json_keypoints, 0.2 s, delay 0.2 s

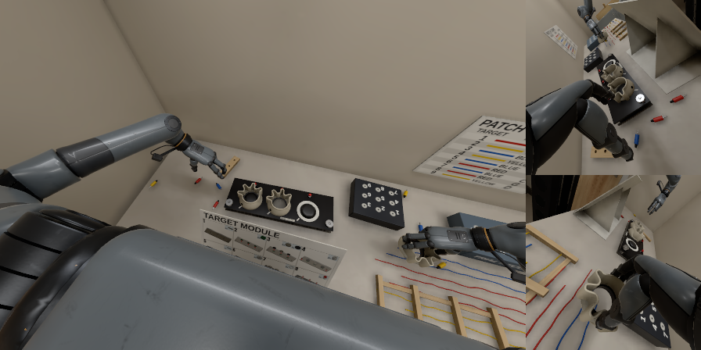R 387 -464 117, 1 -1 -100, 0 100 -1, 79, tips 17 -3 124, 28 95 127, 6 91 125, -13 42 57. L 423 340 178, 0 1 -100, -11 99 1, 96, tips 17 11 122, 29 -104 124, 6 -104 125, -13 -40 67. Base. Head 17 57. Camera 116 21 756, 52 16 -84, 29 -96 0
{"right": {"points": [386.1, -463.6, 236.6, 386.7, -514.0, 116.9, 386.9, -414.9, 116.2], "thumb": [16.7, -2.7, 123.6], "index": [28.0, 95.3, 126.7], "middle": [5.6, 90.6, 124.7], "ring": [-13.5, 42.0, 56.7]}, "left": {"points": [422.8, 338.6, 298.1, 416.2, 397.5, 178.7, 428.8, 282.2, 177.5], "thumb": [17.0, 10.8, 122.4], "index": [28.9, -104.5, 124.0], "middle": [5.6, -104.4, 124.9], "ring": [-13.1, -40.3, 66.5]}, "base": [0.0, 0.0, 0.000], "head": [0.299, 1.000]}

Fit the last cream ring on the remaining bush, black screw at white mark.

{"right": {"points": [393.4, -427.9, 248.2, 403.8, -469.2, 128.3, 382.7, -387.4, 128.1], "thumb": [17.9, 16.3, 124.7], "index": [28.1, 91.4, 127.4], "middle": [5.6, 80.2, 124.3], "ring": [-13.4, 42.1, 56.6]}, "left": {"points": [423.1, 338.5, 298.0, 416.6, 397.4, 178.6, 429.2, 282.1, 177.4], "thumb": [17.1, 11.1, 123.0], "index": [29.2, -104.7, 124.0], "middle": [5.6, -104.5, 124.9], "ring": [-13.2, -40.3, 66.6]}}
